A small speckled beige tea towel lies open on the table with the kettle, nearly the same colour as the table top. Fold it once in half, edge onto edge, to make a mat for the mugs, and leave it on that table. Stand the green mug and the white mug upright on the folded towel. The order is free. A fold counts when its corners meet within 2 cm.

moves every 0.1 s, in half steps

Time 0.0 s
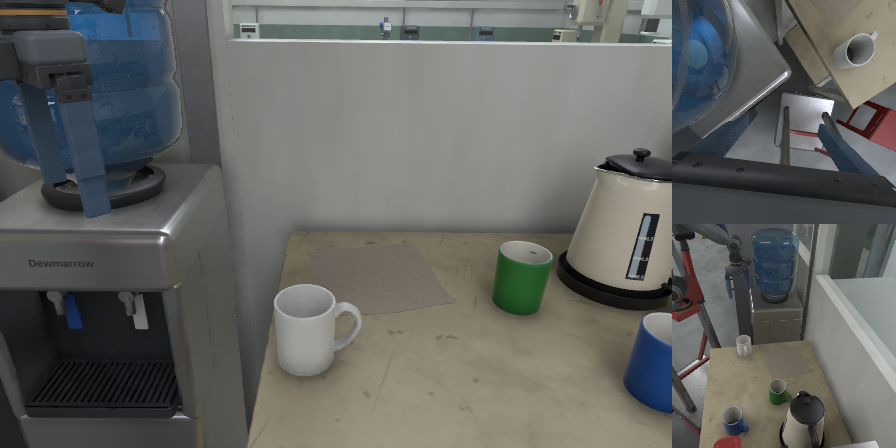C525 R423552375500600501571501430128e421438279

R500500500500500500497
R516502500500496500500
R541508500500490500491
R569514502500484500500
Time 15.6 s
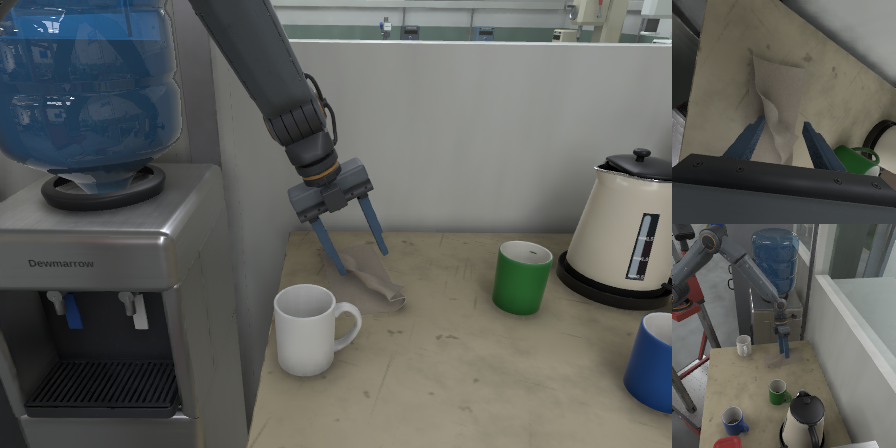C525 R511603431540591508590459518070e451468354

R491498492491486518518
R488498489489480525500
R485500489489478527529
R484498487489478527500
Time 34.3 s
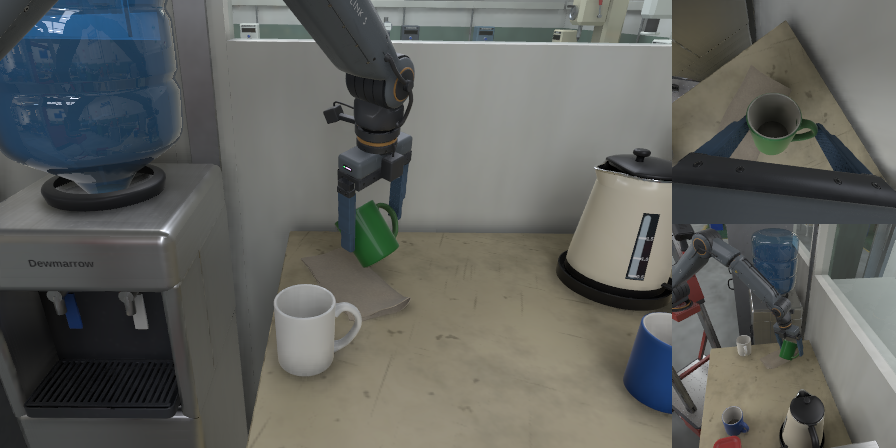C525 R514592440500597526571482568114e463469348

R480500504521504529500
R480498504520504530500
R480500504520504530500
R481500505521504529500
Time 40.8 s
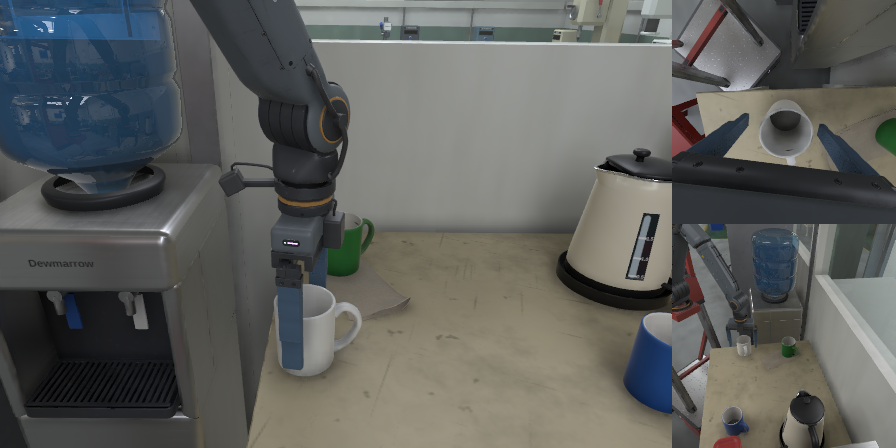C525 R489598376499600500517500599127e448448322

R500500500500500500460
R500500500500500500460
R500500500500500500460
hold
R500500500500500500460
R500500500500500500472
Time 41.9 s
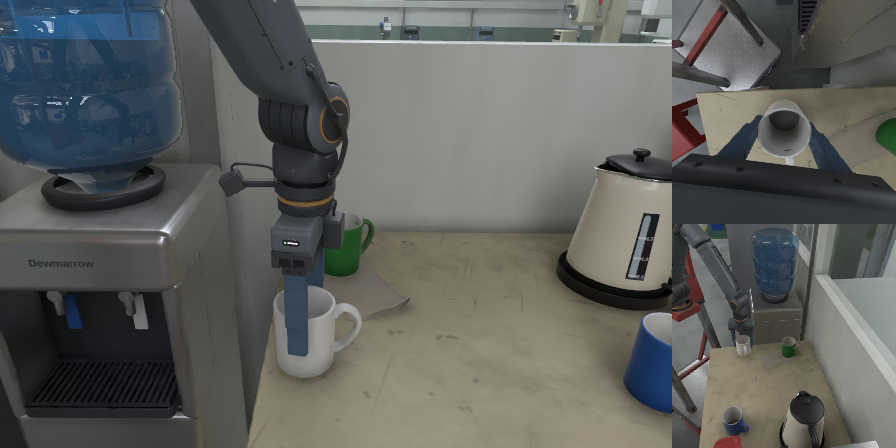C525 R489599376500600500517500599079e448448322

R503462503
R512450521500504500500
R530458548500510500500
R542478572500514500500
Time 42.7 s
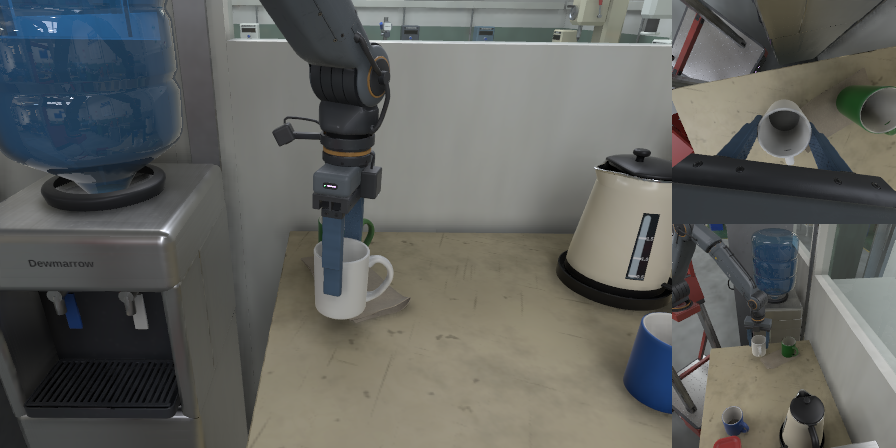C525 R502591399499600500533501595079e455455333

R544508578502514499500
R538506567502512499500
R528504549502510499500
R517502530
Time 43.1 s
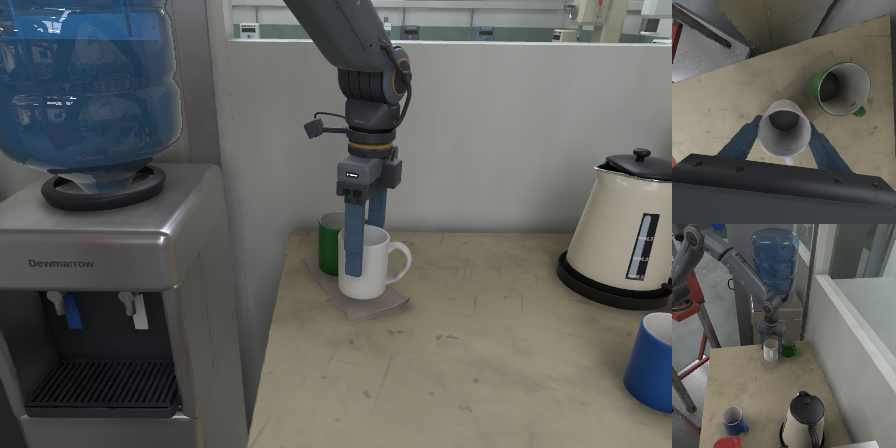C525 R510592413499600500541500591079e461463342

hold
hold
hold
hold
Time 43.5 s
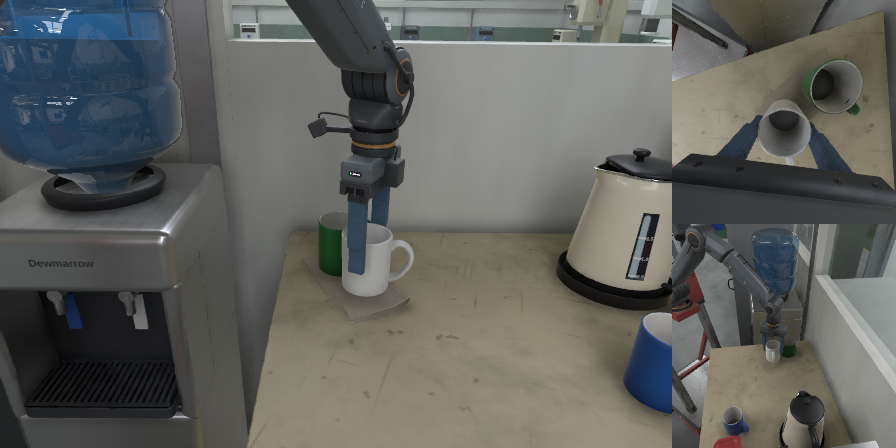C525 R511592415499600500542500591079e461464343

R503512500
R504526502
R501528502
R500520500500500500519
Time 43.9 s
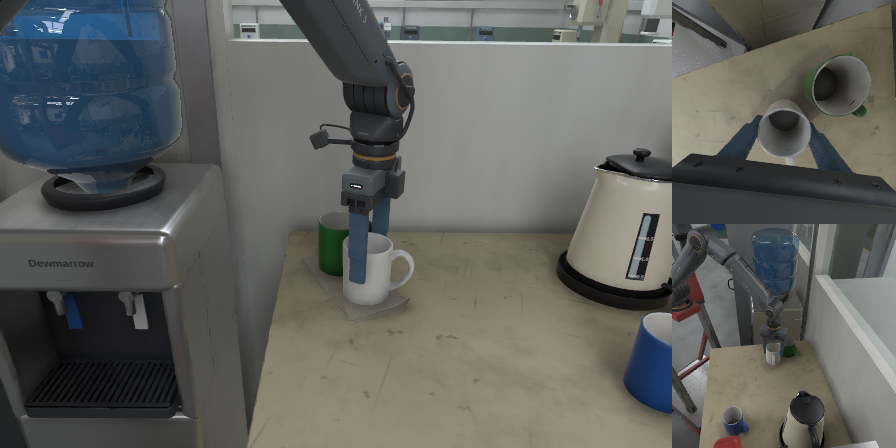C525 R511597415499600500542500591079e463466345

R500510500
hold
hold
hold
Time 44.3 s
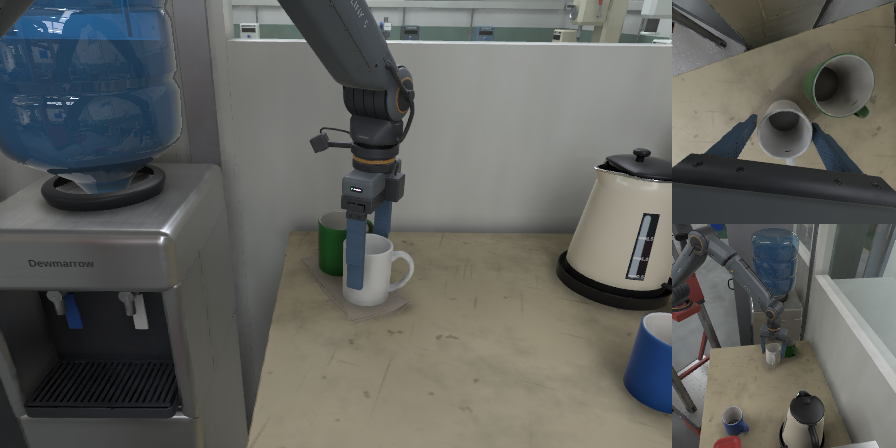C525 R511598415499600500542500591098e463467345

hold
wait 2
R500476500
R500452500
R500432500
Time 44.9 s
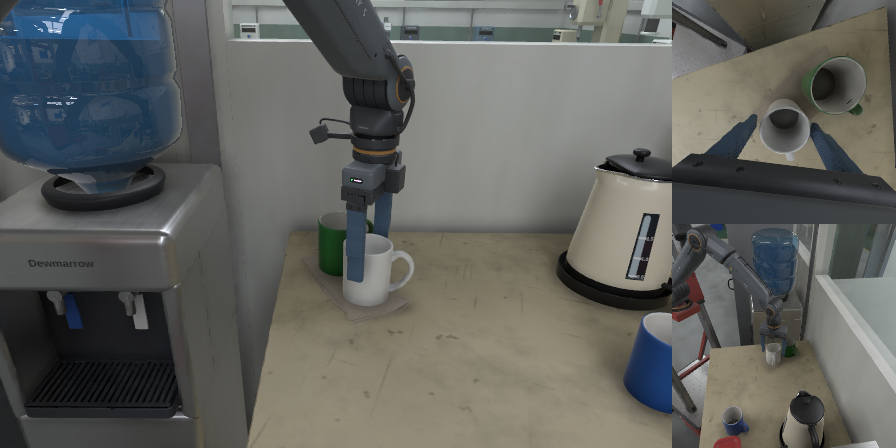C525 R511593415500600501542500591098e462465343

R500428500500500500503
R495424494
R489426483498500501514
R475434464
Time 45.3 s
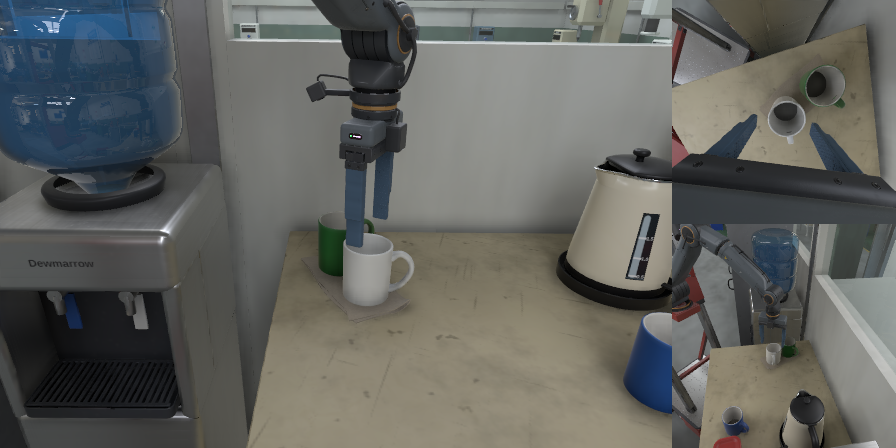C525 R510577414499600501542500591098e457458337

R462444445500500500525
R456452438
R459458441497500500505
R467468454
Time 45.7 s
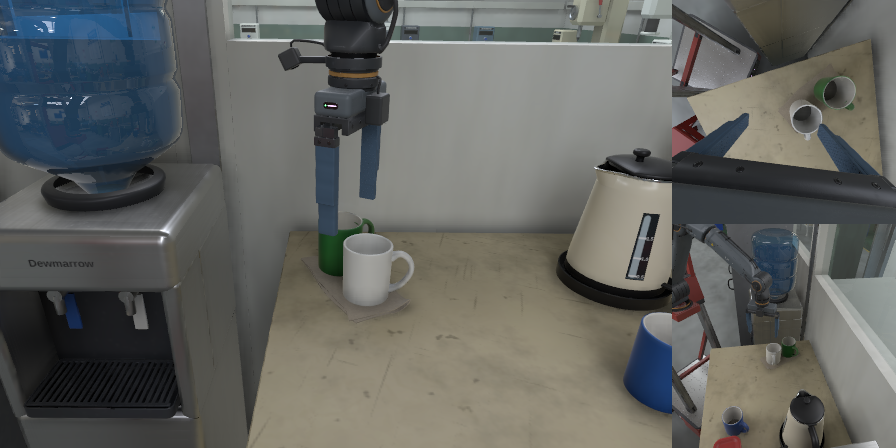C525 R502567401500600501542499591128e448449325

R475478466498500501500
R487490482
hold
R500500500
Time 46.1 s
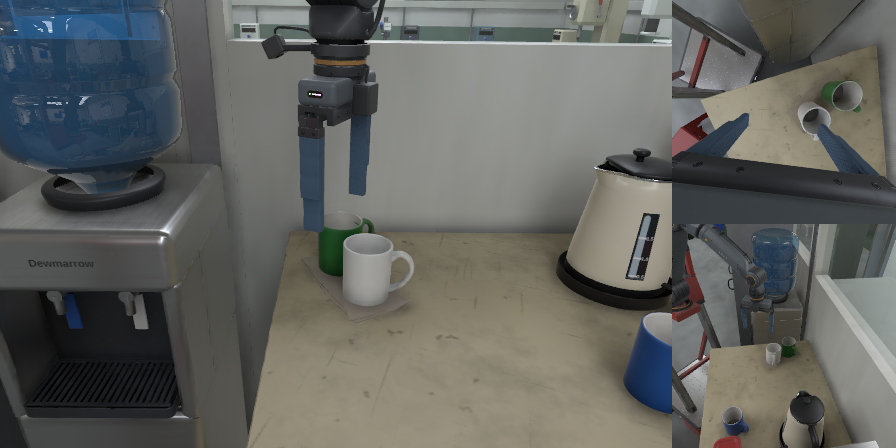C525 R499564397500600500542500591128e445446320

hold
hold
hold
hold
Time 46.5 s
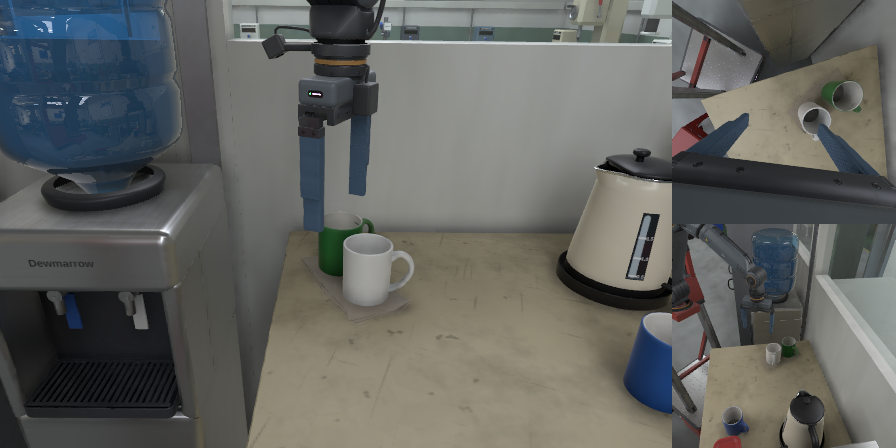C525 R498564397500600500542500591128e445446320

hold
hold
hold
hold
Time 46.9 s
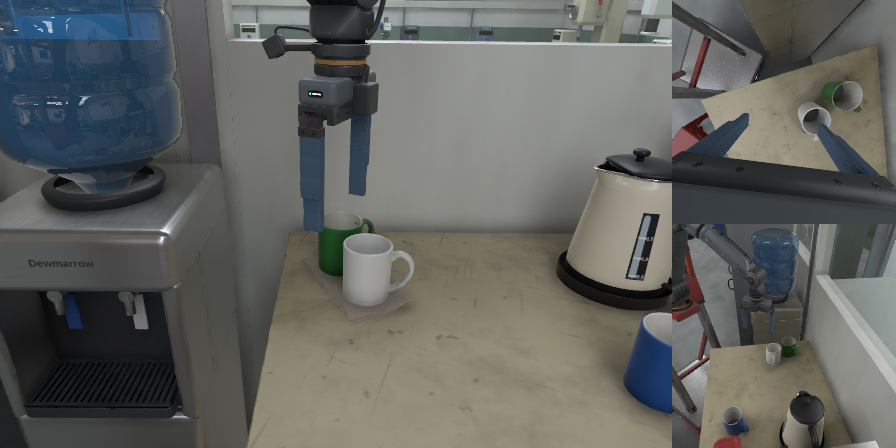C525 R498564397500600500542500591128e445446320

done
